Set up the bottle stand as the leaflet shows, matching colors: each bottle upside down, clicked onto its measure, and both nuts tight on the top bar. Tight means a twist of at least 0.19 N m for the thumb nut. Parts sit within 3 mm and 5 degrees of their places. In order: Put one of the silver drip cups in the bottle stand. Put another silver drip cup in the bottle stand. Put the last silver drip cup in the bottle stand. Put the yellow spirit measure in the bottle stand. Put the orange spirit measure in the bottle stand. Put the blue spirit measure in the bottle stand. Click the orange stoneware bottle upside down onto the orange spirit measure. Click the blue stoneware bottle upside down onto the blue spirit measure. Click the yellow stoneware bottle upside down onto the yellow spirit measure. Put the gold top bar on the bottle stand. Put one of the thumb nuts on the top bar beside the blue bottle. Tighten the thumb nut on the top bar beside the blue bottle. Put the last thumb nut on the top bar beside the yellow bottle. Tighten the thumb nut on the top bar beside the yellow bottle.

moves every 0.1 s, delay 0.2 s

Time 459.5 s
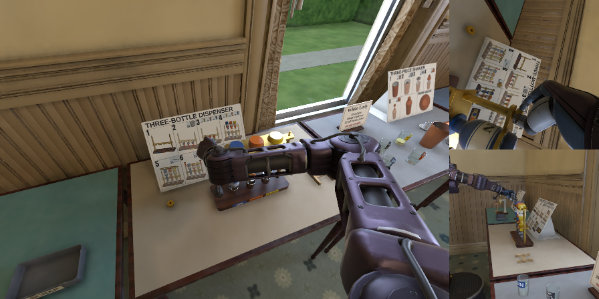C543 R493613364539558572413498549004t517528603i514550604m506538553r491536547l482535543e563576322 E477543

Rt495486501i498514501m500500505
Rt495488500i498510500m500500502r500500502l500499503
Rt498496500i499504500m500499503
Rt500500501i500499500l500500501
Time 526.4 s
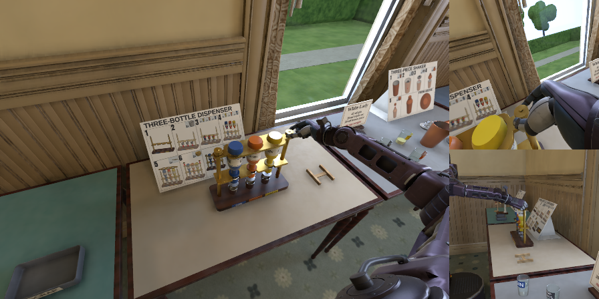C543 R557615389423557528535502594010t513524604i512556605m506537560r491534553l482533549e597581290 E477543

Ri508461476r500500498
Rm500500497r500500498l500500498
hold
Rm500500498r500500498l500500498
R499499499500503500500m500500498r500501498
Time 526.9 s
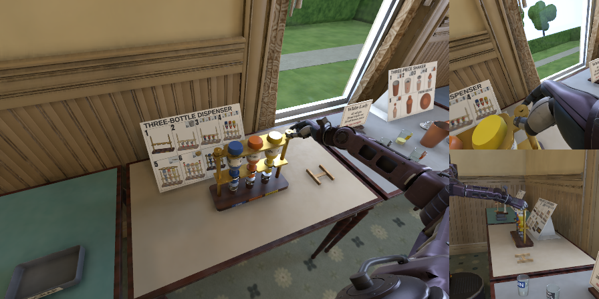C543 R557615388423557528535502594009t513525604i513556605m506537556r492534551l483533546e597581290 E477543

R499500498499509500500
R499500497499512500500e505492496
R499499498500510500500m500501499r500501498l500501499
hold
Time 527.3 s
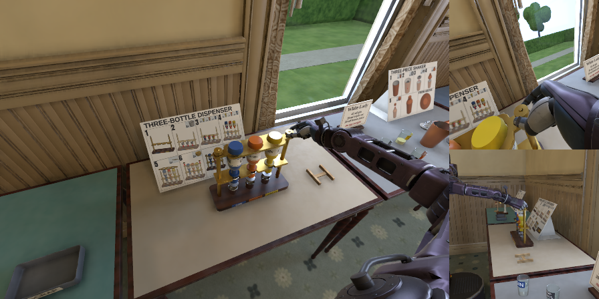C543 R557615388425558533542503591009t512525604i513557605m506537554r492535549l482533544e598578290 E477543

Rt508538478i508459475
hold
hold
R499500499500505500500
R499500498500508500500
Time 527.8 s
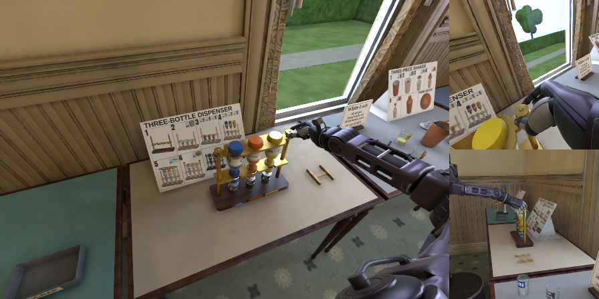C543 R557615388427558537548503588009t511526603i513557605m506538553r492535547l482534543e598578289 E477543

R500499499501507500500
hold
hold
R503499498500501500500
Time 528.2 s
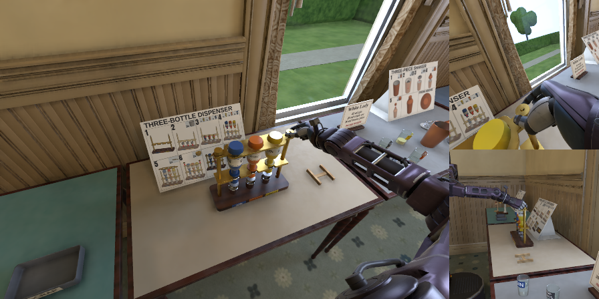C543 R556615388430557543554503584008t514527603i513557605m506538553r492535547l482534543e598582287 E477543

hold
hold
hold
R502499497500504500500
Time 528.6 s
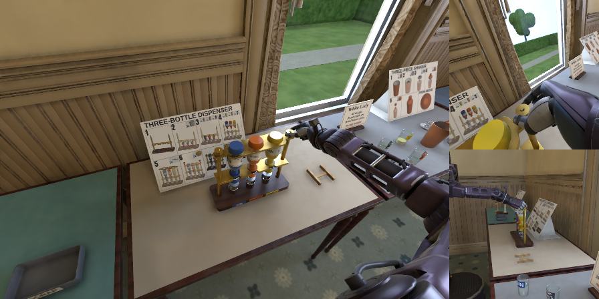C543 R556615388431557544555502584008t514527603i513557605m506538553r492535547l482534543e598583287 E477543

R503499496500508500500
R503498496500507500500
Re501500498
hold
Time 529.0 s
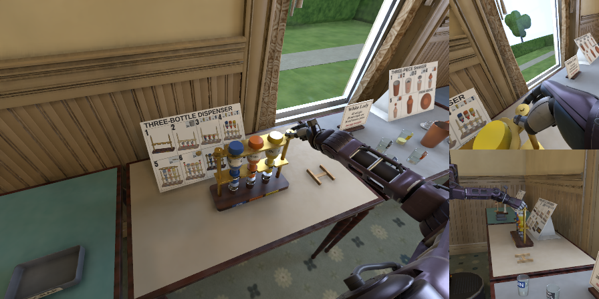C543 R556615388433557548560502580008t514527603i513557605m506538553r492535547l482534543e598585286 E477543

hold
hold
R503499496499505500500
R503499496499509500500
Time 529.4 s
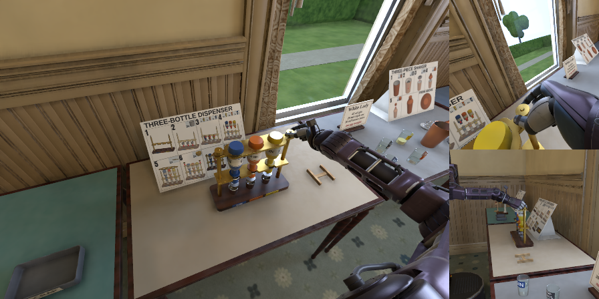C543 R556615388434557549560502580008t514527603i513557605m506538553r492535547l482534543e598586286 E477543

R503498496500508499500
R504498496t505536479r500501499l500501500
hold
hold
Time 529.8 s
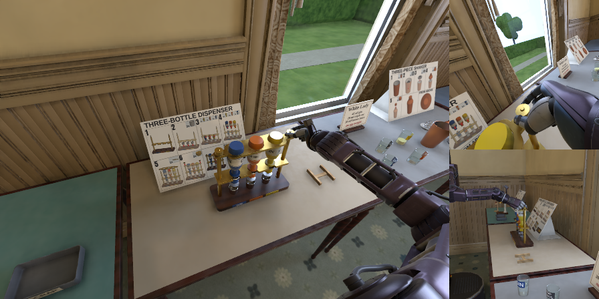C543 R556615388438557554566502575008t513527603i514557605m506538553r492536547l482534543e597590285 E477543

R504499496500505500500
R503499495500509500500
R503499495499508500500
R504499496
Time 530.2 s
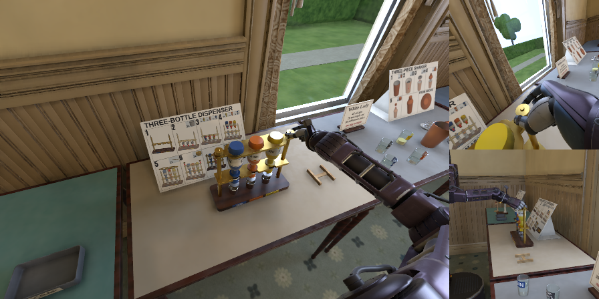C543 R556615388440557556569502572008t513527603i514557605m506538553r492536547l482534543e596591285 E477543

Ri508458474l500501500
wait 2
Rt503520492i503476491
Rt500501500i500500501l500499500
Rt500498500i499503500
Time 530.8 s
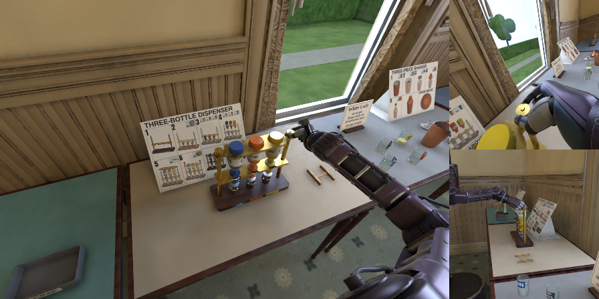C543 R556615388442557558572503569008t513528603i514557605m506538553r492536547l481535543e595593285 E477543

Rt499497499i498504499
Rt499491499i499507499m500499502r500500501l500500501
Rt499491500i498507500m500499506r500498505l501498502
Rt499492501i498502500m500498506r500499504l501499504
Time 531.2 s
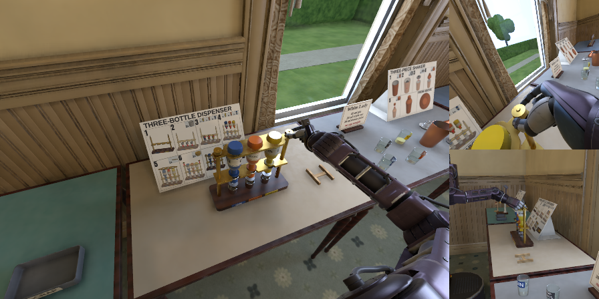C543 R557615388443558558573503569015t513522604i515561605m506538553r492536547l481534543e594593285 E477543

Rt500497501i498498500m500499506r500498506
Rt500500501l500500502
Rm500501503r500499504l500500501
Rl500500501
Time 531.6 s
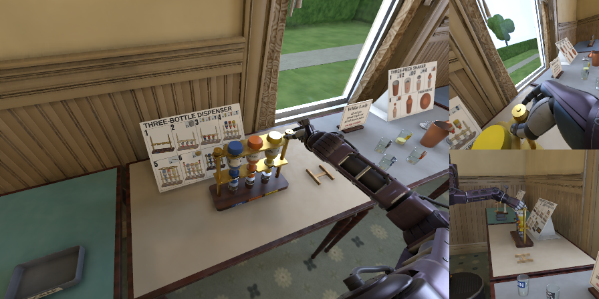C543 R557615388443558558573503569024t512514604i513564605m506536560r492534552l482533547e594593285 E477543

Rl500500501
Rl500500501
R499499499501499500500l500500501
R499499500501494500500l501500502
R500500501500489500500
R500500501500484500500
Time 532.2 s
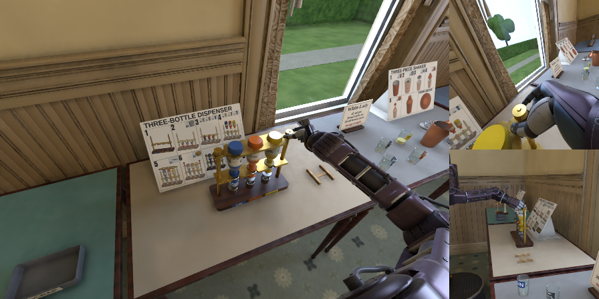C543 R557615388442557558572503569023t512515605i512563605m506537562r492534555l482533548e594593285 E477543

R499499501500482500500
R499498501500483500500
R500499500500485500500
R502499501500487500500
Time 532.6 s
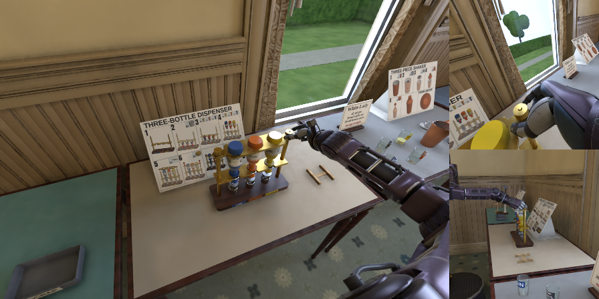C543 R556615388432557546557502582023t512515605i512563605m506537562r492534555l482533550e597584287 E477543

R503498501500489500500
R501498501501490500500
R498499499501492500500
hold
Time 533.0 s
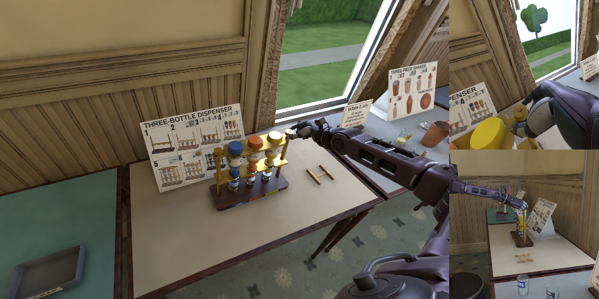C543 R557615388425557533541502591023t512515605i512563605m506537562r492534555l482533550e598575290 E477543

hold
hold
Rt500506500i500495500
hold
Rt500506500i500495500
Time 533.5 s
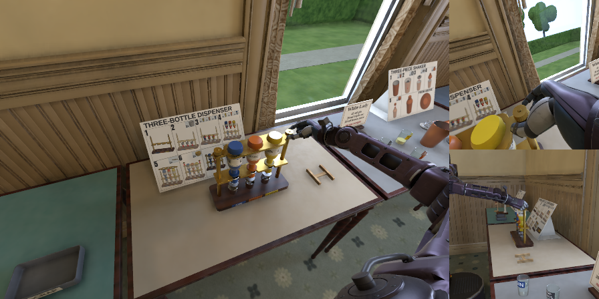C543 R557615388423557528535502594023t512515605i512563605m506537562r492534555l482533550e597577290 E477543

Rt500506500i500495500
Rt500505500i501500500
Rt500505500i500501500
Rt501509497i501490497
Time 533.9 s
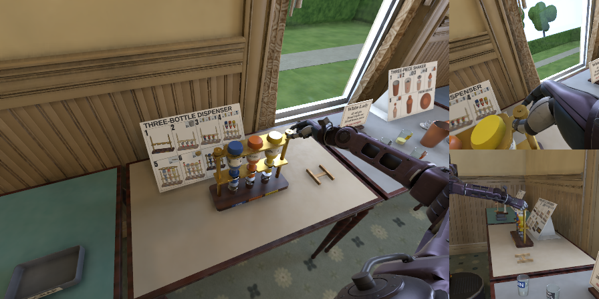C543 R557615388423557528535502594014t512521605i512559605m506537562r492534555l482533550e597578290 E477543

Rt503525490i504472490m500500498r500500498l500500498
Rt505538479i507460478m500500497
Rt506541476i509459475r500500497l500500498
Rt506541475m500500497l500500498
Ri508459475r500500498
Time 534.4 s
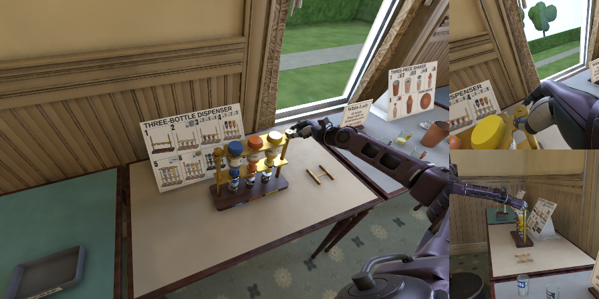C543 R557615388423557528535502594010t513525604i513557605m506537560r492534554l482533548e597578290 E477543

Rt506540476m500500497r500500498l500500498
Rt506539476r500500498
hold
Ri509458474m500500498r500500498l500501498
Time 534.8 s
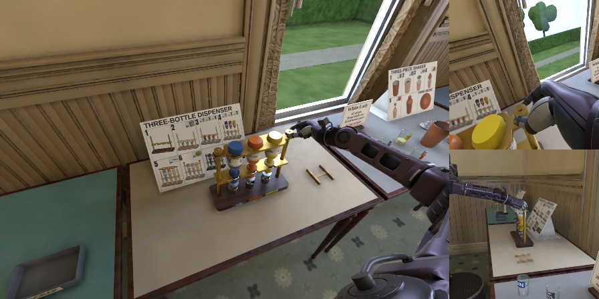C543 R557615388423557528535502594009t513526604i513558605m506537557r492534551l482533546e598577290 E477543

R499499500499503500500
R499499500499507500500
R499499499500510500500m500500498r500501499l500501499
R499499498500510500500
R499499498501507500500
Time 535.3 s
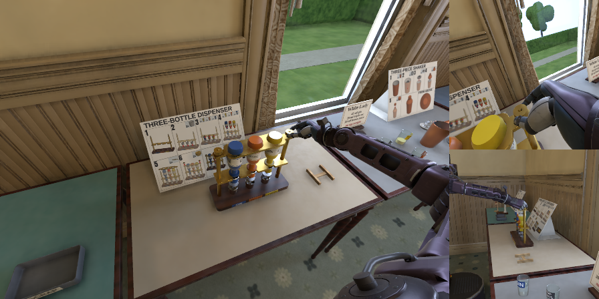C543 R557615388424557530539503592009t512526604i513557605m506537555r492533549l482534544e598575291 E477543

R500499499501504500500m500501499r499501499
R500499500500502500500
hold
hold
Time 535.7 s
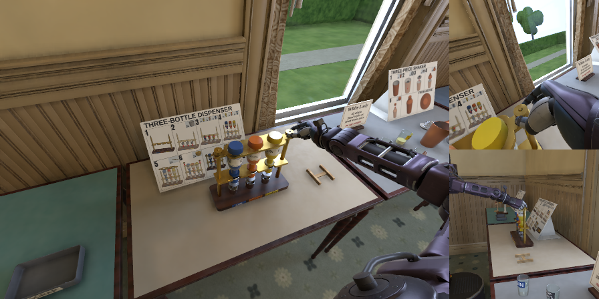C543 R557615388427557538547502588008t511527604i513559605m506537553r492535548l482535543e599574290 E477543

R500500499500505500500
R500500499500508500500
R501499499501507500500t509537478r500501499
R501499500501504500500
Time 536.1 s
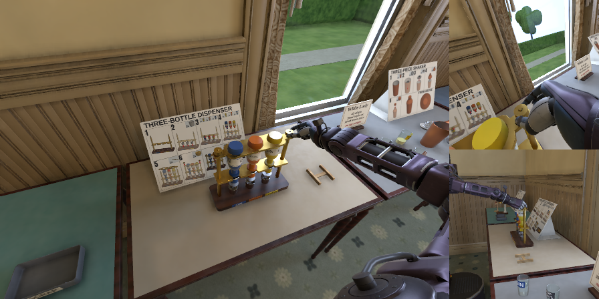C543 R557615388428557539549503587009t510527603i513559605m506538552r491535548l482535543e599574289 E477543

hold
hold
R501500499500505499500
R500499499500509499500
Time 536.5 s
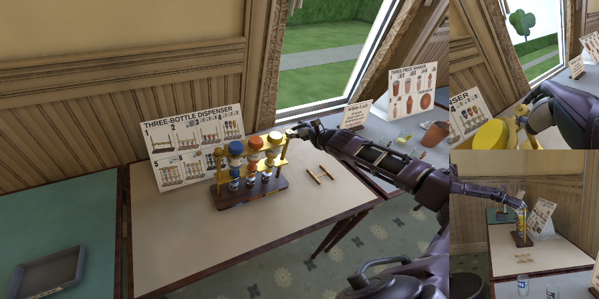C543 R557615388430557544554502584008t510528603i513559605m506538552r491536547l482535543e599576288 E477543

R501499499500508500500
hold
Rt511536479i509455473
hold
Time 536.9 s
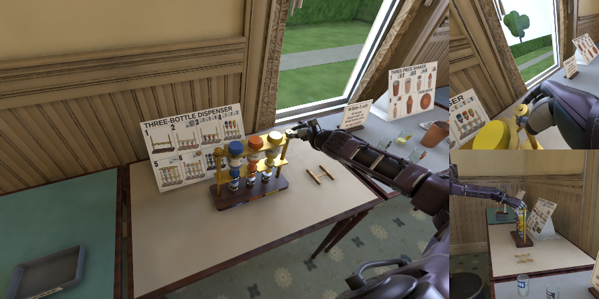C543 R557615387433557548560502580008t510528603i513560605m506538552r491536547l482535543e599579287 E477543

hold
R501500500500506499500
R500499499501509499500
R498499501501507500500t509537477i510459475
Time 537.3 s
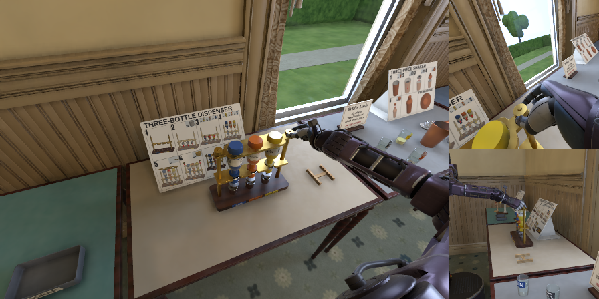C543 R557615387434557549561503579008t511527603i512558605m506538552r491536547l482535543e599579287 E477543

hold
hold
R496499502500505500500
R495499503500509500500
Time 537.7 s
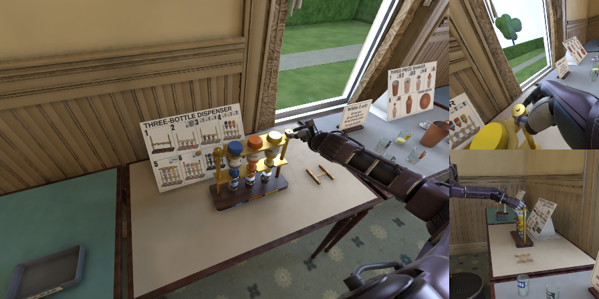C543 R557615387438557554567502574008t512527603i512557604m506538552r491536547l482535543e598583287 E477543

R495499503500508500500
hold
hold
hold
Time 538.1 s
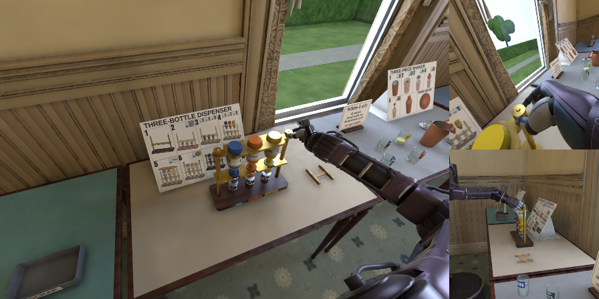C543 R556615388443557559573502568008t510528603i512558604m506538552r491536547l482535543e596587287 E477543

Rt506521492i504476492
Rt500499500i500499500
Rt500498500i500502500
R496500503t501497500i500504500
Rt502490500i500507500m500499502r500500501l500500501
Rt503490500i500508500m500499505r500497503l500500503
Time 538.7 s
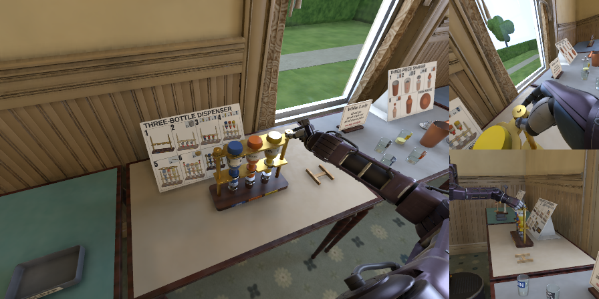C543 R556615388443557559573502568012t509524603i512559605m506538552r491536547l482535543e596587287 E477543

Rt503492501i501504501r500498505l500499503
Rt502498501i501498501m499500505r500499503l501497503
Rm499500505r500500502l501498503
Rr500500502l501499503
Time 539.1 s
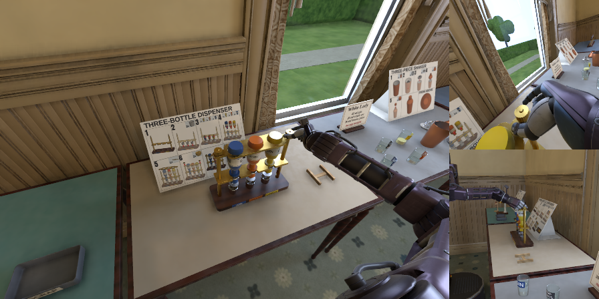C543 R556615388443557559573502568025t512515604i512567605m506537556r491534550l481535546e596587287 E477543

Rm500500503
Rr500500502
Rr500500502l500500501
hold
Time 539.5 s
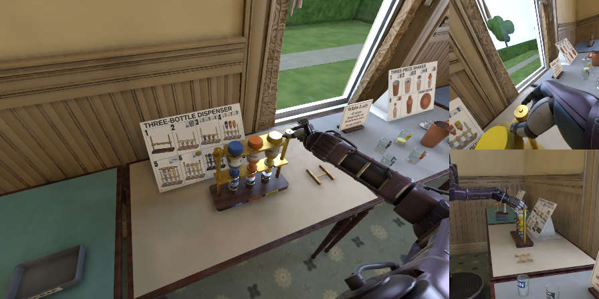C543 R556615388443557559573502568023t513515605i513563606m505537562r491534554l482533549e596587287 E477543

hold
R502491497500494500500r500500501
R506482496499488499500
R513474499497487498500
R520472505494489497500
R528475512493490496500
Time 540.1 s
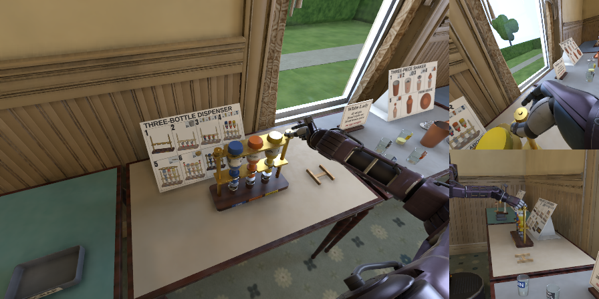C543 R557612387439557554568502574023t513515605i513563606m505537562r491533555l482533550e599581286 E477543

R533481517493490497500
R533488514496487500500
R533491508501483504500e490520509
R532493500506482505500e489525509
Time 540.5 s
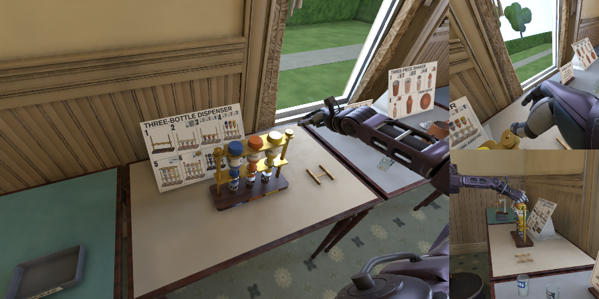C543 R568603391435564540557506582023t513515605i513563606m505537562r491533555l482533550e600569289 E477543

R527495494507485504500e490522507
R519496491506489502500
R508497494
R501499497501498500500
